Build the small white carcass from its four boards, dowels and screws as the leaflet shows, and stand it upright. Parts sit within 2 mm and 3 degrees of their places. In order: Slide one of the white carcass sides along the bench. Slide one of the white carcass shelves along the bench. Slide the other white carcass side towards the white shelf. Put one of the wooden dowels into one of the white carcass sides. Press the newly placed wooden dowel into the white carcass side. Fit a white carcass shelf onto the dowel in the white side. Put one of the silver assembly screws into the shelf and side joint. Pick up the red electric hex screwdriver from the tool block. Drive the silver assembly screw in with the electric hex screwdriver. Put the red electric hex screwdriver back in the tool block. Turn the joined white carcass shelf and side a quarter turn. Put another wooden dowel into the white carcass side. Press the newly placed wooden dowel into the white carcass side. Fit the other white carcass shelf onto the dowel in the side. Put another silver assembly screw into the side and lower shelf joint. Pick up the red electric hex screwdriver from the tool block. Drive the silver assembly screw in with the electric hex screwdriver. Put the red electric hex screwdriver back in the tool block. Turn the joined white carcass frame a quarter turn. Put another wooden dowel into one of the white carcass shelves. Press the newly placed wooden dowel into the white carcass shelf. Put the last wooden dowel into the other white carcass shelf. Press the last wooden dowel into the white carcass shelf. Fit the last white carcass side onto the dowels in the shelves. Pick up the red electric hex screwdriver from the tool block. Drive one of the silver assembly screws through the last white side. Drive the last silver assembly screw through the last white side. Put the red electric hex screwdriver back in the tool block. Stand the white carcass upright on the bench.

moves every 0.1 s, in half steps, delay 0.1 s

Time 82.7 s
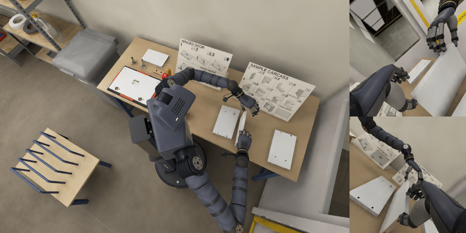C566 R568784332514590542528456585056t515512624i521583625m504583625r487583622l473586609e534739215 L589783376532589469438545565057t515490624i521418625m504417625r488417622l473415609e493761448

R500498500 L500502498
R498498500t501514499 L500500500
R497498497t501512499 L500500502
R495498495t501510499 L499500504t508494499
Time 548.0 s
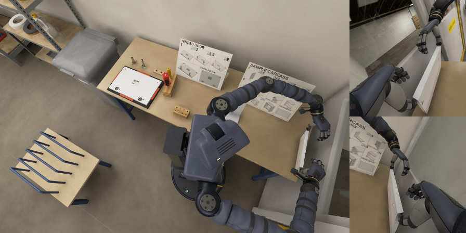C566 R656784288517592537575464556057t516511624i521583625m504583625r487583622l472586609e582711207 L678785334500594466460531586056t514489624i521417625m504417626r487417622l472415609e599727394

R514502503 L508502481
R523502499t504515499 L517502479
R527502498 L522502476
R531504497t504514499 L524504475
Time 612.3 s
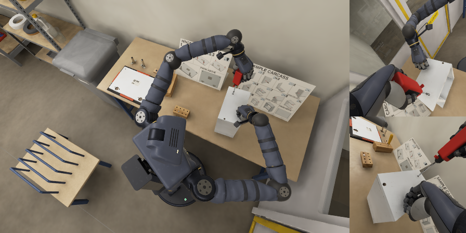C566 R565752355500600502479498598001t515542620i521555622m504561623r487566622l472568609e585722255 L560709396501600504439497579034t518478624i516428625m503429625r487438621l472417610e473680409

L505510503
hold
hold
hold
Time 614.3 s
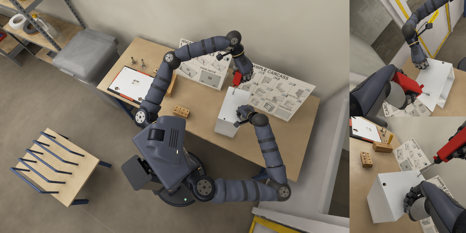C566 R565752355500600502479498598001t515542620i521556622m504561623r487566622l472568609e585722255 L560711396501600504439498579035t516478624i516428625m503429625r487438621l472417610e472680409

L507522506
L507522506
hold
L507522508
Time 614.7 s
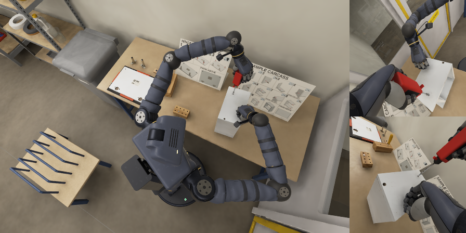C566 R565752355500600502479498598001t515542620i521556622m504561623r487566622l472568609e585722255 L560711396501600504439497579035t516478624i516428625m503429625r487438621l472417610e472680409

hold
L507522506
hold
L505522505
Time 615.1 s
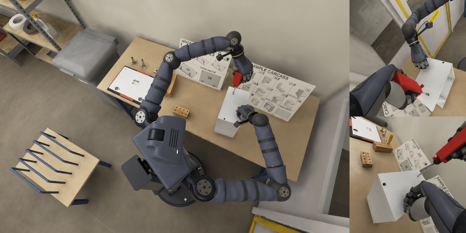C566 R565752355500600502479498598001t515542620i521556622m504561623r487566622l472568609e585722255 L560712396501600504439498579034t517478624i516428625m503429625r487438621l472417610e472681410

hold
L507522506
hold
L507522506t494454478m501515495r500499500
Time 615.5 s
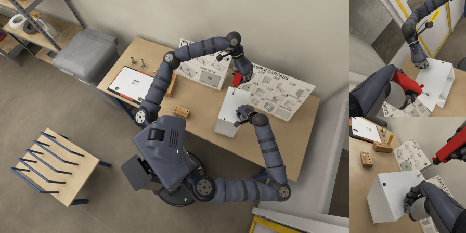C566 R565752355500600502479498598001t515542620i521556622m504561623r487566622l472568609e585722255 L560712396501600504438498579034t517478624i516428625m503429625r487438621l472417610e472681410

hold
L505522507
hold
L507522506
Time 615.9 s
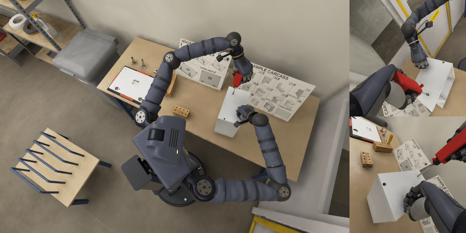C566 R565752355500600502479498598001t515542620i521556622m504561623r487566622l472568609e585722255 L560712396501600504438497579034t518477624i515427625m501429625r486438620l472417610e472681410

L507522506
hold
L505522505
L505522505
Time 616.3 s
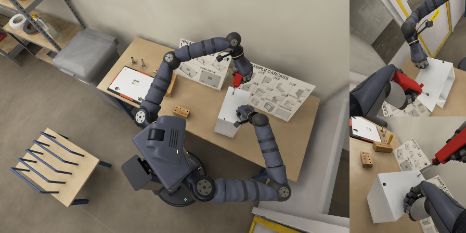C566 R565752355500600502479498598001t515542620i521556622m504561623r487566622l472568609e585722255 L560713396501600504438498578034t519477624i515427625m501429625r486438620l472417610e472681410

Li505534488m503515495
L507522506
L507522506
hold
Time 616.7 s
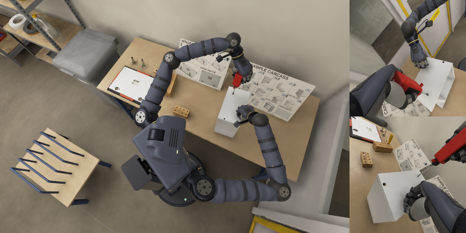C566 R565752355500600502479498598001t515542620i521556622m504561623r487566622l472568609e585722255 L560713396501600504438498578033t521477624i514427625m502430625r486439620l472417610e472681410

hold
hold
hold
hold
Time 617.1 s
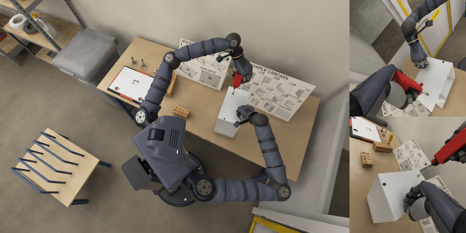C566 R565752355500600502479498598001t515542620i521556622m504561623r487566622l472568609e585722255 L560714396501600504438497578033t522477624i514427625m502430625r487439620l472417610e472681410

L505518505
hold
Li506534487r501500500
hold
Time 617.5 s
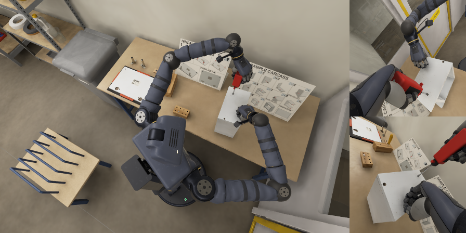C566 R565752355500600502479498598001t515542620i521556622m504561623r487566622l472568609e585722255 L560714396501600504438497578033t523477624i514427625m502431625r487438620l472417610e472682410

hold
Li504534488r500502500
hold
Li501533489r500501500
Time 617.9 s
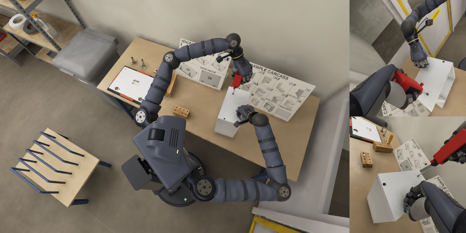C566 R565752355500600502479498598001t515542620i521556622m504561623r487566622l472568609e585722255 L560714396501600504437498578033t524477624i520427625m503431625r487438620l472417610e472682411

Li496529490r500496501
Lt492452478i494525492r500495501
Lt496453478m500517494r500498501
L505516505t498454479i498528490r501504499
